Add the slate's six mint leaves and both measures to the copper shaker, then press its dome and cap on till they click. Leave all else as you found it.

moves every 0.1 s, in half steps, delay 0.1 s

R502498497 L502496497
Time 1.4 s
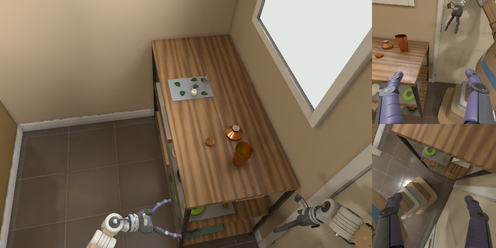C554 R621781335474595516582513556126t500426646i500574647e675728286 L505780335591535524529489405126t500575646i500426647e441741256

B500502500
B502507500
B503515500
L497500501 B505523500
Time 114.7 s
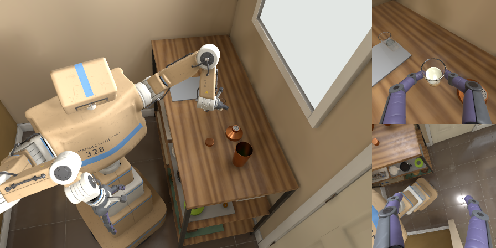C554 R458745330528595510492513401126t500426646i500574647e385691321 L566795494545571554580495441034t500525646i500475646e533696476

L530470421491536499500e486486515
L530470417489538498500e484486513
L526472417489538498500
L522470414491538499500e494502524
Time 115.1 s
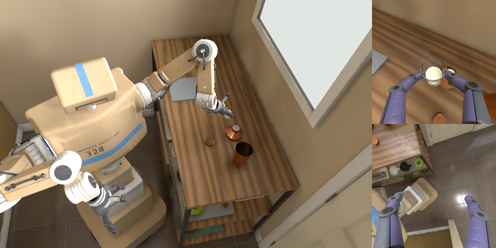C554 R458745330528595510492513401126t500426646i500574647e385691321 L574789476557574535561490422034t500525646i500475646e530693480

L518472414490536501500e501514532
L513474413488536500500e503514528
L512476412489538498500
L508476410491538499500
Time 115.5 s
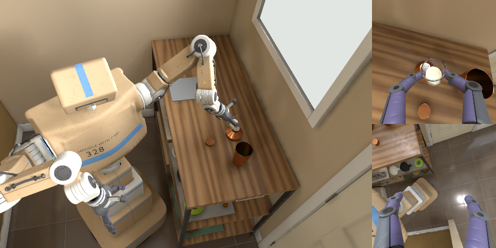C554 R458745330528595510492513401126t500426646i500574647e385691321 L579784457564576514538484409034t500525646i500475646e529694485

L502478408491538499500
L497482410488538500500
L494486410488538500500
L492492414491536499500
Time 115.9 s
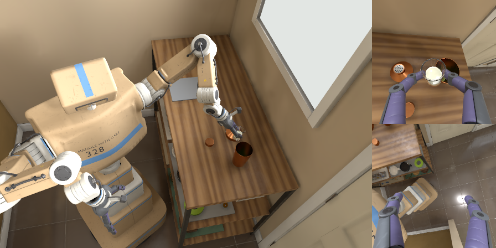C554 R458745330529595510492513401126t500426646i500574647e385691321 L581781437565576491512478403034t500525646i500475646e530695487

L486502422491534499500
L484514440491528499500
L486516462493518500500
L493508486
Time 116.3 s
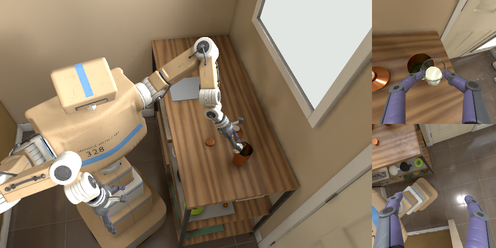C554 R458745330529595510492513401126t500426646i500574647e385691321 L579781421561574472489473404034t500525646i500475646e533699486

L495500497
hold
hold
hold
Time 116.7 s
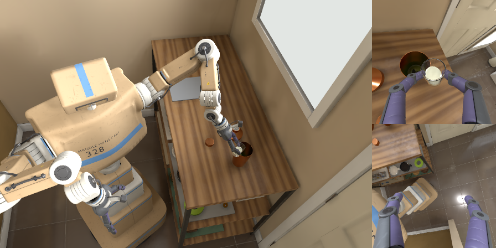C554 R458745330529595510492513401126t500426646i500574647e385691321 L579783418560574469487471405034t500525646i500475646e534700486

hold
hold
hold
hold
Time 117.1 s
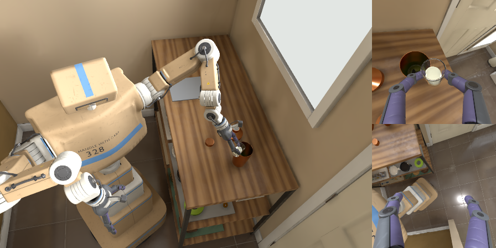C554 R458745330529595510492513401126t500426646i500574647e385691321 L579783418560574469487471405034t500525646i500475646e534700486

hold
hold
hold
L500500500492496509500
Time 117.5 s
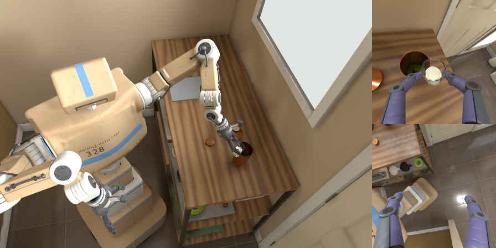C554 R458745330529595510492513401126t500426646i500574647e385691321 L579783419560574469487471405034t500525646i500475646e534700486

L503504499482488520500
L507506500476484525500
L507506500476484525500
L507504500474484526500
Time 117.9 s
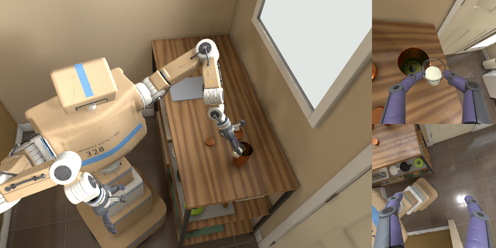C554 R458745330529595510492513401126t500426646i500574647e385691321 L579784418554577466495462407034t500525646i500475646e535705491

L506502502472484525500
L508500503472484525500
L508498503473484523500
L507498504472484520500
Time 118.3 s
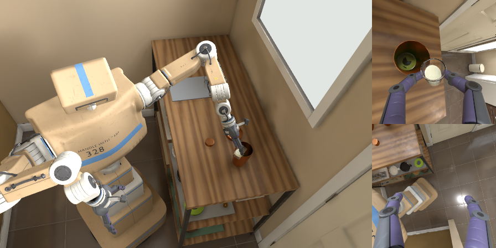C554 R458745330529595510492513401126t500426646i500574647e385691321 L581786418544578456514446417034t500525646i500475646e535714500

L505496503474484519500
L504496505476486515500
L502496504477488514500e495552523
L502496501477488514500
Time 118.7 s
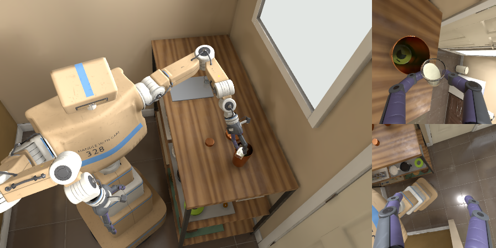C554 R458745330529595510492513401126t500426646i500574647e385691321 L583786418538574445533434433034t500525646i500475646e535727507

L501496503477488514500
L499496504477488514500
L501496506475488512500
L503496507475488512500
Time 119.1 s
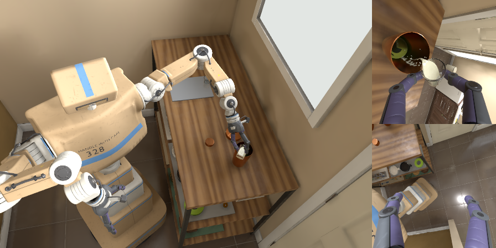C554 R458745330529595510492513401126t500426646i500574647e385691321 L584786418536568436546427449034t500525646i500475646e532727511

L503496507476488511500
L502496504475488510500
L502498504475486510500
L501498506475486510500
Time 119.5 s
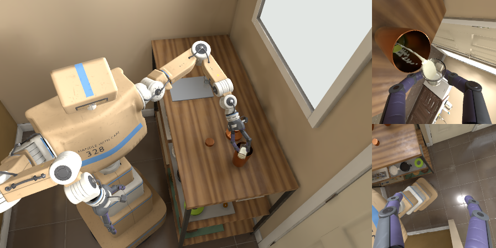C554 R458745330529595510492513401126t500426646i500574647e385691321 L586786419536559428556424466034t500525646i500475646e529724513

L501498506473488509500
L501498506473488509500
L500500507473488509500
L502498508468486508500
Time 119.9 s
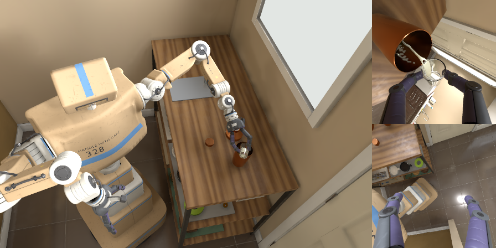C554 R458745330529595510492513401126t500426646i500574647e385691321 L587786419540547421564424487034t500525646i500475646e528725514

L502496508467484507500
L502496508465484506500
L499498509465484506500
L499498509466484504500
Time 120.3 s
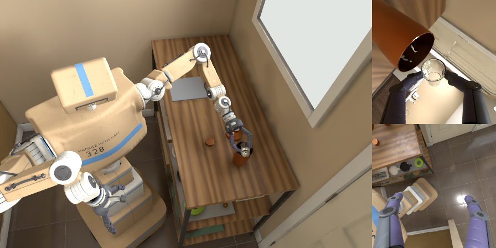C554 R458745330529595510492513401126t500426646i500574647e385691321 L588785421546531417568428511034t500525646i500475646e528728515

L500496507471486505500
L499496504482492502500
L497496501
hold
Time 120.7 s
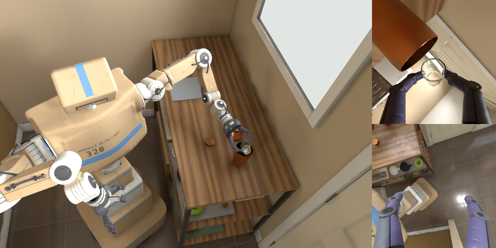C554 R458745330529595510492513401126t500426646i500574647e385691321 L589785423553516417569434531034t500525646i500475646e530734514

hold
hold
hold
hold
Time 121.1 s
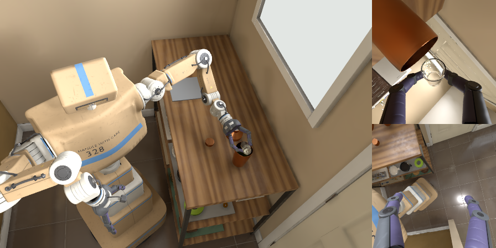C554 R458745330529595510492513401126t500426646i500574647e385691321 L588785422553516417568434531034t500525646i500475646e530734514

hold
hold
hold
hold
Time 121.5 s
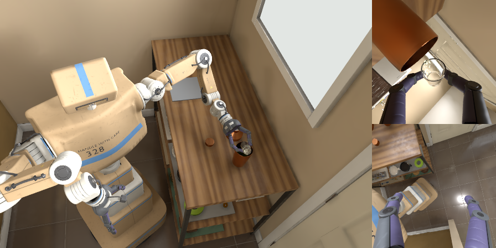C554 R458745330529595510492513401126t500426646i500574647e385691321 L588785422553516417568434531034t500525646i500475646e530734514

L495496497513506499500
L494496494525512495500
L494496494532514495500i500524492
L494496494535516494500
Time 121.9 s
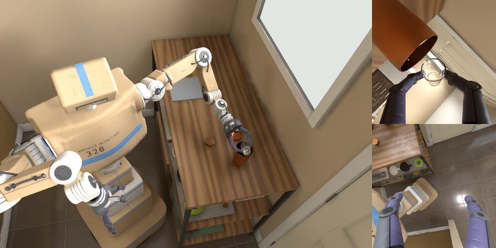C554 R458745330528595510492513401126t500426646i500574647e385691321 L588785422551520417569432526034t500525646i500475646e530732514

L493494493536516492500
L493494493534516491500
L492494495534516491500
L491492496535516490500
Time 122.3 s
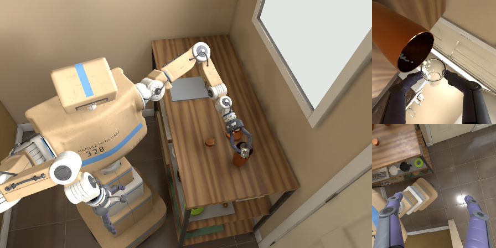C554 R458745330529595510492513401126t500426646i500574647e385691321 L587786420544538418566425501034t500525646i500474646e528726515

L491488503533512490500
L489484517532508495500
L486484548531496501500
L483488575532486506500
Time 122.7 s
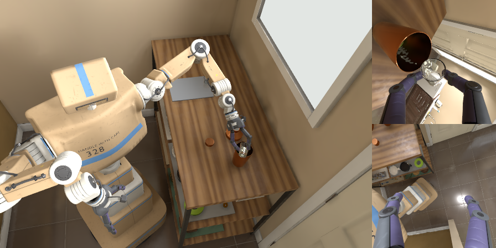C554 R458745330528595510492513401126t500426646i500574647e385691321 L586785421538557427560425473034t500525646i500474646e527722514

L478494586531480508500
L475500586531478508500
L474504588532478509500
L472506587531478511500
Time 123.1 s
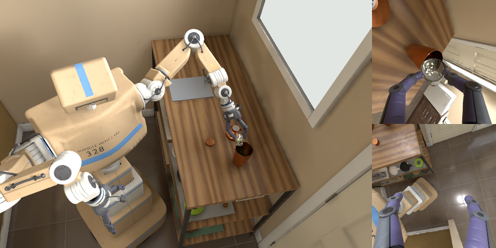C554 R457745330529595510492513401126t500426646i500574647e385691321 L583784436543571444566433466034t500525646i500474646e519709516

L470506586531478511500
L469508585531478511500
L467510584532478509500
L467510581532480509500
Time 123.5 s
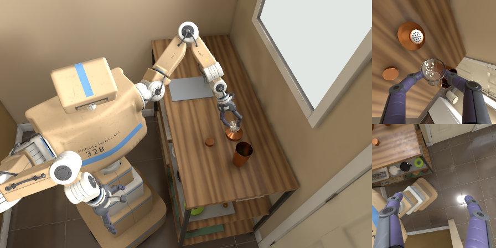C554 R458745330528595510492513401126t500426646i500574647e385691321 L576787457544585472577448464034t500525646i500474646e513699514

L464512581531480511500
L464512581531478511500
L462514580532478509500e510492485
L461514578531478508500e516500487
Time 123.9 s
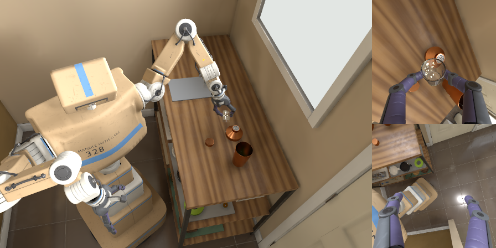C554 R458745330528595510492513401126t500426646i500574647e385691321 L569790475540592498586462466034t500525646i500474646e511692509

L459516581532478509500
L459516578532478509500
L457518577532478509500
L457520577532478509500
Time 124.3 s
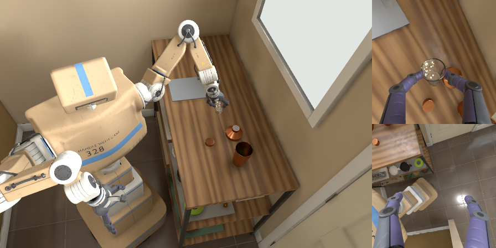C554 R458745331529595510492513401126t500426646i500574647e385691321 L563793490534592521592473471034t500525646i500474646e514691505

L454522578531478511500
L454522575531478511500
L453524572531478508500
L453526572531480508500e556536458
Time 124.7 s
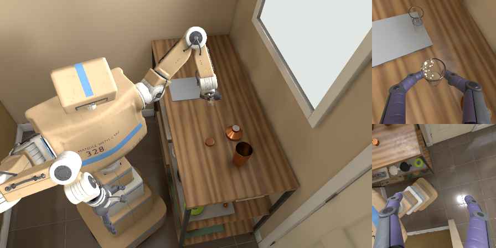C554 R458745330529595510492513401126t500426646i500574647e385691321 L553798507522586546597485481034t500525646i500474646e522694499

L451528571531480508500e558546459
L450528570532478509500e557562471
L454532563531480508500e555574474
L454536560528480509500e551576469
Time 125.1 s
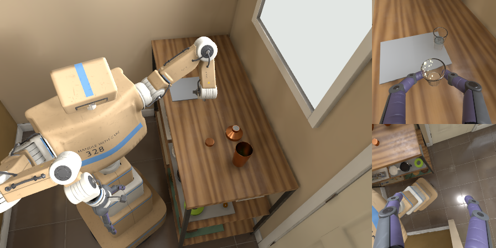C554 R458745330529595510492513401126t500426646i500574647e385691321 L542804524507572569600495496034t500525646i500474646e533703492

L457536551522484507500e541572470
L463538543517490504500
L475534527509496501500
L485528516
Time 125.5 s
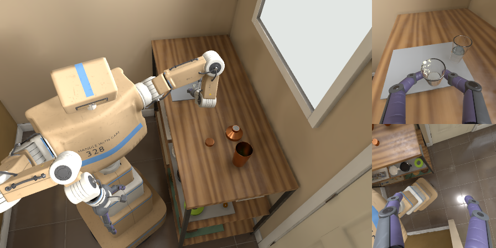C554 R458745330529595510492513401126t500426646i500574647e385691321 L534812535495560580600500507034t500525646i500474646e542718488

L491514506
hold
hold
hold
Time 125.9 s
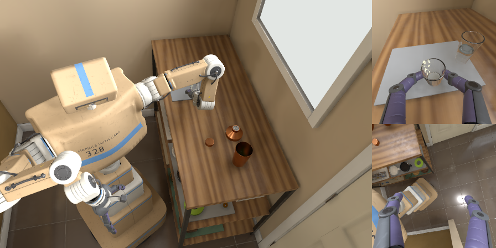C554 R458745330529595510492513401126t500426646i500574647e385691321 L532817538494559581600500507034t500525646i500474646e543724490

Lt500488496i500519494
L497496501500498500500t500496499i500507499
Lt500501500i500499500
L497498501500500500500t500503500i500497500
